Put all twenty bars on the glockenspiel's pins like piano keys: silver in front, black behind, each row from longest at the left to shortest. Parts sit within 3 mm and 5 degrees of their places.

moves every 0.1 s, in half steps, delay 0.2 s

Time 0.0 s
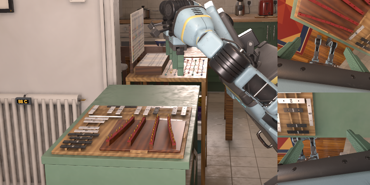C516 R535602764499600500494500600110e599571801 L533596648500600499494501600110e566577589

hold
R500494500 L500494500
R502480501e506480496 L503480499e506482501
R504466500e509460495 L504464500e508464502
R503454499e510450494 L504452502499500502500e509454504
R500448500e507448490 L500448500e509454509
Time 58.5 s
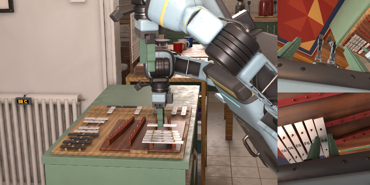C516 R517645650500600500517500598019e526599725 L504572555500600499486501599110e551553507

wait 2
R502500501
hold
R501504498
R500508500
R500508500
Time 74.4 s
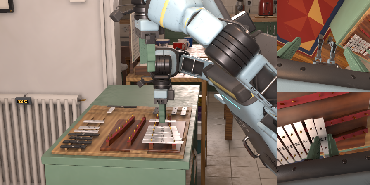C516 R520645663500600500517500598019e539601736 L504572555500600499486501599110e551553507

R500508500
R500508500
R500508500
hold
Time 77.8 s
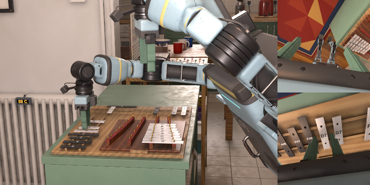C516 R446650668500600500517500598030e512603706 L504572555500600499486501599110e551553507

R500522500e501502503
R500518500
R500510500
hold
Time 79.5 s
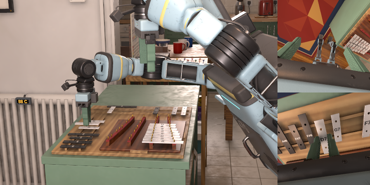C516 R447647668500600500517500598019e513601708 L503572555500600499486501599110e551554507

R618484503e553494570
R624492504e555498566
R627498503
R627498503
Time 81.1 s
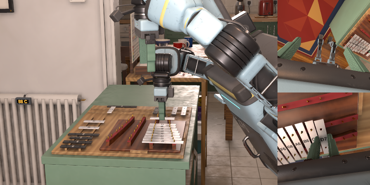C516 R520645669500600500517500598019e545602741 L504572555500600499486501599110e551553507

hold
R501502498
R501506498
R500508500
R500508500
R500508500
R500506500
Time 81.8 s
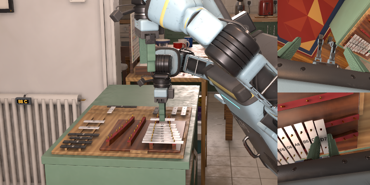C516 R520646669500600500517500598019e545602741 L504572555500600499486501599110e551553507

R502506501
R502506501
R500504500
hold
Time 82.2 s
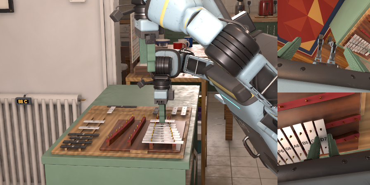C516 R520647669500600500517500598019e546603741 L504572555500600499486501599110e551553507

hold
R500500500500500500514
R500500500500500500511
hold
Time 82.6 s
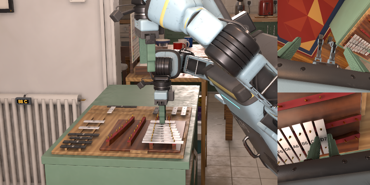C516 R520648669500600500517500598019e546603741 L504572555500600499486501599110e551553507

hold
R500496500
R500482500
R499468502
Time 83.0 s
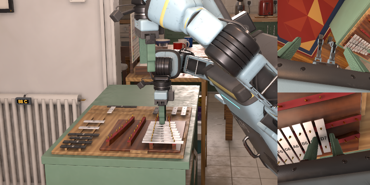C516 R520648669500600500517500598030e546603741 L504572555500600499486501599110e551553507

R491466509500494500500
R482470525500484500500
R463478549500468500500
R446486572500454500500
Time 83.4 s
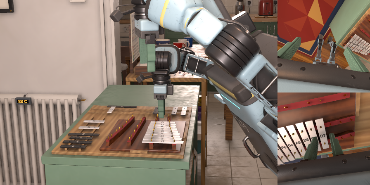C516 R519642671500600500514500599030e546601741 L504572555500600499486501599110e551553507

R435494584500444500500
R430500591500440500500
R427502594500438500500
R425502597500436500500
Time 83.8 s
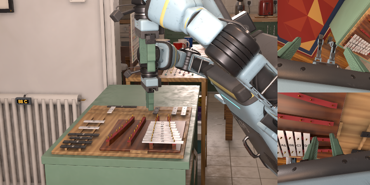C516 R509639684500600500483500599030e553603744 L504572555500600499486501599110e551553507

R424500599502434501500
R425500597502434501500e486496496
R423502596502436501500e479494492
R423508596501436503500e470498488
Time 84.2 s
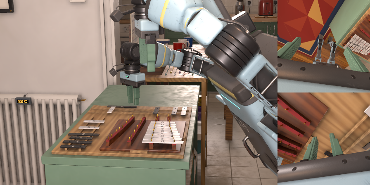C516 R490639708501600499434501575030e555604745 L504572555500600499486501599110e551553507

R425520593501438503500e465500485
R429534588502440501500
R446540567502454501500
R465544545502470501500
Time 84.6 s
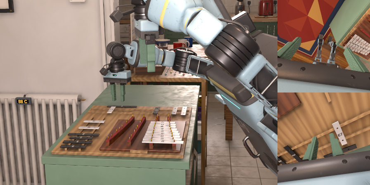C516 R476641727501600499409501542030e549603743 L504572555500600499486501599110e551553507

R481532522503484504500
R492518507
hold
R500502500500500500500
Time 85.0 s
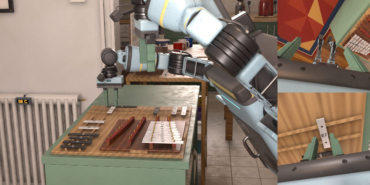C516 R468649738500600500402500518030e544605740 L503572555500600499486501599110e551553507

hold
hold
R499508497
R499516497
R498520499
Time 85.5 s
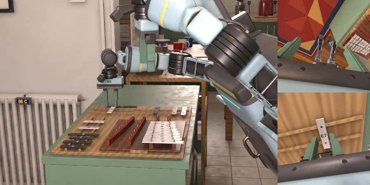C516 R467650738500600500402500517030e544605740 L504572555500600499486501599110e551553507

R500518500
R500512500
hold
hold
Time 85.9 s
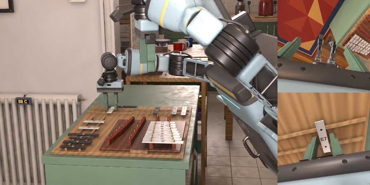C516 R467654738500600500402500517030e544606740 L504572555500600499486501599110e551553507

hold
R500498500500500500470
hold
R500500500
hold
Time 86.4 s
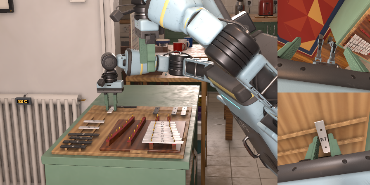C516 R467654738500600500402500517019e544606740 L504572555500600499486501599110e551553507

R500488500
R500466500
R504452495500504500500
R513452486500510500500
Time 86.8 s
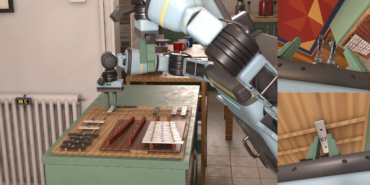C516 R467653738500600500402500517019e544606740 L504572555500600499486501599110e551553507

R526458468500522500500
R545466446501540498500
R563474428500552500500
R572484419500560500500
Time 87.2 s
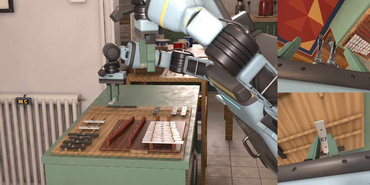C516 R472642732500600500405500530019e545604741 L503572555500600499486501599110e551553507

R576492414498564499500
R575498412498564499500
R576500410498566499500
R576500410499566497500e513494506
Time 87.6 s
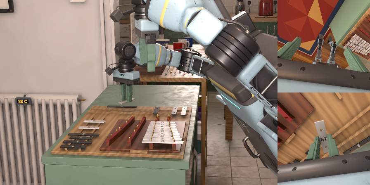C516 R487639715499600501428499569019e554604745 L504572555500600499486501599110e551553507

R576500410499564497500e507492503
R576500410498564499500
R574504414498564499500
R571508416498562499500
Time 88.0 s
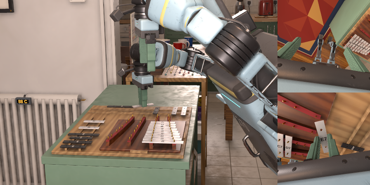C516 R502639697499600501464499593019e558603746 L504572555500600499486501599110e551553507

R560514429498552499500
R542522449498536499500
R525522470498520499500e491496496 Le502500501
R510516487498508499500
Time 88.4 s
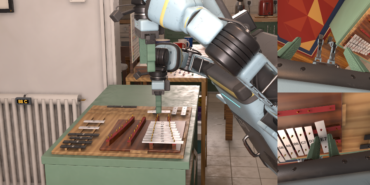C516 R518641679499600501511499599019e554603745 L504572555500600499486501599110e551553507

R502508496
hold
hold
hold
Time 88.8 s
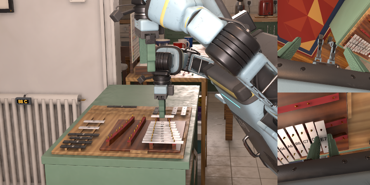C516 R520644676500600500517500598019e553603744 L504572555500600499486501599110e551553507

R500500500
R500504500
R500506500
R500508500
R500508500
R500508500
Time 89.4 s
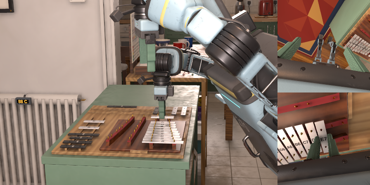C516 R520645676500600500517500598019e553603744 L504572555500600499486501599110e551553507

R500508500
R500508500
R500506500
hold
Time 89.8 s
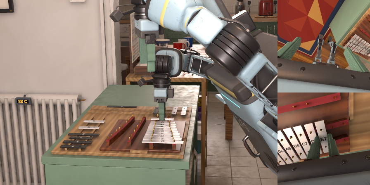C516 R520647676500600500517500598019e553603744 L504572555500600499486501599110e551553507

hold
R501500498500500500515
R501500498500500500511
R500500500
hold
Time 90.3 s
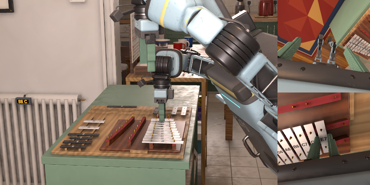C516 R520648676500600500517500598019e553604745 L504572555500600499486501599110e551553507

R500498500
R500482500
R497468501
R488464503
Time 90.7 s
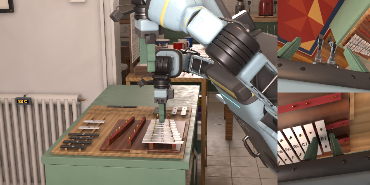C516 R520648676500600500517500598030e553604744 L504572555500600499486501599110e551553507

R473470509
R443478517
R415488526
R396496532
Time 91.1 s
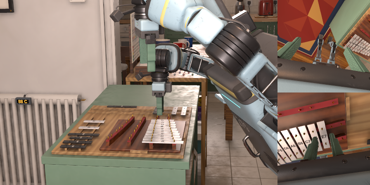C516 R518641676500600500517500599030e552602744 L504572555500600499486501599110e551553507

R388500535e459496478
R384500535e455492474
R384500535e451494468
R384504535e450496465
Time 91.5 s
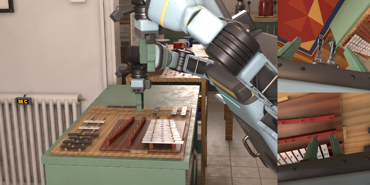C516 R496639683501600500517500598030e544602740 L503572555500600499486501599110e551553507

R383508537
R388522535502500501500
R396536532
R422544525
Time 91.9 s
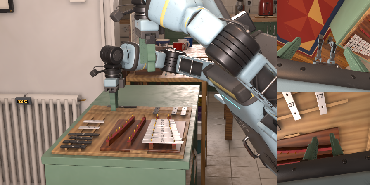C516 R470639691501600499517501598030e533601732 L504572555500600499486501599110e551553507

R448542515
R473530509
R491516505
R500508500
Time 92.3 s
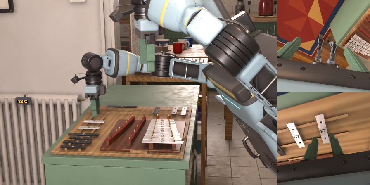C516 R453648697501600500517500598030e524604723 L503572555500600499486501599110e551553507

hold
hold
hold
R500508500
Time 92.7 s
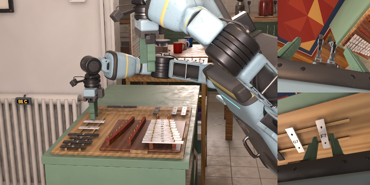C516 R452650697500600500517500599030e523605723 L504572555500600499486501599110e551553507

R500516500500502500500
R500518500
R500516500
R500510500
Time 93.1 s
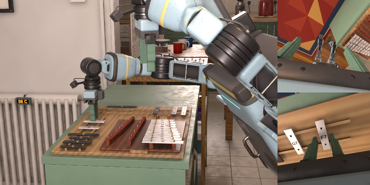C516 R451652697500600500518500598030e523605723 L504572555500600499486501599110e551553507

R500504500
hold
hold
R500500500500500500470
hold
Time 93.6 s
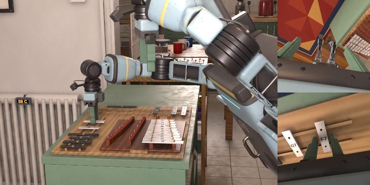C516 R451654697500600500518500598030e523606723 L504572555500600499486501599110e551553507

hold
hold
R500496500
R500478500e502484501
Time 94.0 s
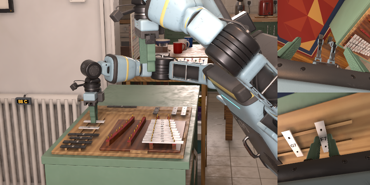C516 R452654697500600500518500598019e523606723 L504572555500600499486501599110e551553507

R501456498
R512450497
R528454493
R558462490
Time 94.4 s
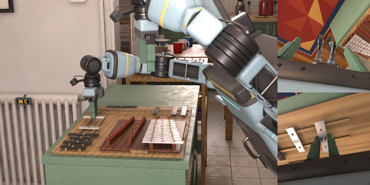C516 R452648697500600500518500598019e523604723 L503572555500600499486501599110e551554507

R586470483
R605480479
R614488475e565498553
R618496474
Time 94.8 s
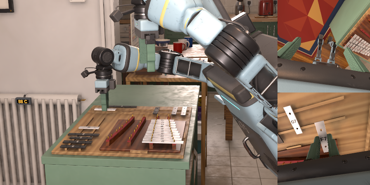C516 R467640694499600501518500598019e530602730 L503572555500600499486501599110e551554507

R618498474
R620502475
R618500476498498499500
R613504476
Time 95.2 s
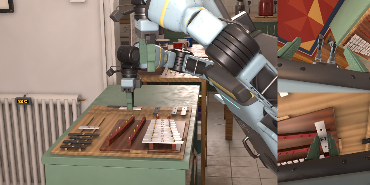C516 R492639688499600501518499598019e544602740 L504572555500600499486501599110e551553507

R604508476
R580516481
R553524487
R527520495
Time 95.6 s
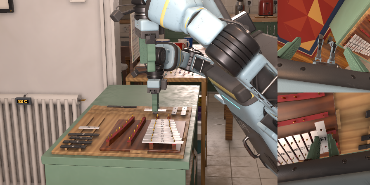C516 R514640684499600500517500599019e556603746 L504572555500600499486501599110e551553507

R509512500
R500506500
hold
hold
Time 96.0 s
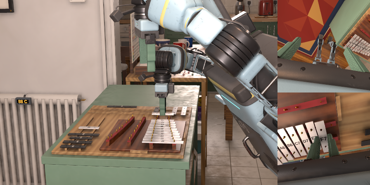C516 R521644682500600500517500599019e560604747 L504572555500600499486501599110e551553507

hold
R501502498
R502504496500502500500
R501506498
R500508500
R500508500
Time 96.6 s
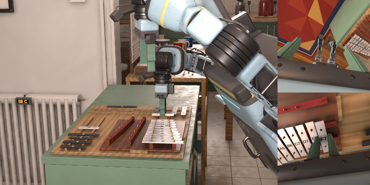C516 R521645682500600500518500598019e560604747 L504572555500600499486501599110e551553507

R500508500
R500508500
R500508500
hold
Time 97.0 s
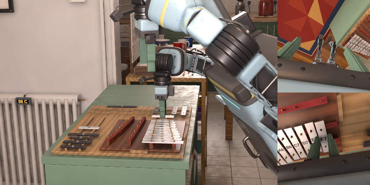C516 R521647682500600500518500598019e560605747 L504572555500600499486501599110e551553507

hold
hold
R500500500500500500515
R500500500500500500511
hold
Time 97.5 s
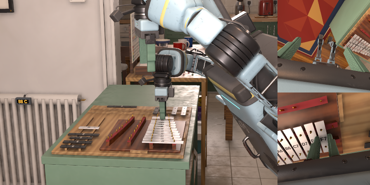C516 R521648682500600500518500598019e560605747 L504572555500600499486501599110e551553507

hold
R500492500
R500474500
R494464499
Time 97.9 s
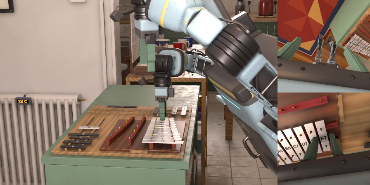C516 R521648682500600500518500598030e560605747 L504572555500600499486501599110e551553507

R481466498
R455476496e464488487
R422484496e446488479
R396492495e432490470
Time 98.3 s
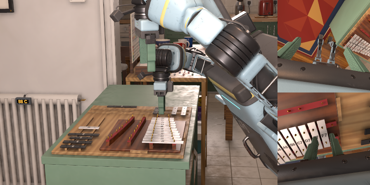C516 R519641682500600500518500598030e558604746 L504572555500600499486501599110e551553507

R384498492e425494462
R378500491e428494457
R377500493e428494450
R377502493e432494448
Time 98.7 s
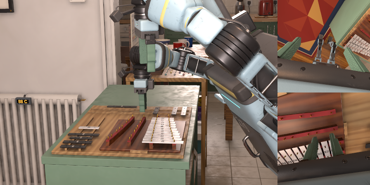C516 R498639681501600500518500598030e544602740 L503572555500600499486501599110e551553507

R377506493
R377514493
R382528492
R401538495
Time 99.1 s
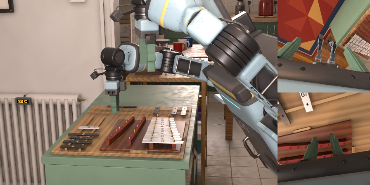C516 R471639679501600500518500598030e528600728 L504572555500600499486501599110e551553507

R431544496501498503500
R461538499
R483524499
R496510500
